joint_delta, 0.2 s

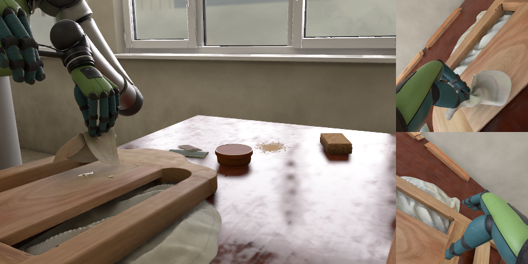R joints 69 16 -53 88 47 -86 28, 624 0 287, 0 0 -100, 89 46 0, 96, tips 15 -12 123, 21 106 124, 4 106 125, -13 107 122, -28 104 102. L joints 15 25 -28 133 4 -106 46, 439 173 134, 1 0 -100, -98 -21 -1, 0, tips 15 -37 125, 22 -48 125, 7 -49 126, -12 -47 122, -28 -48 109. Camera 1257 -77 342, -82 51 -26, 53 84 -3

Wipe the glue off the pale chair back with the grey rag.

L471548572537560502479500t505461480i497520490m498512493r500500500l500500500
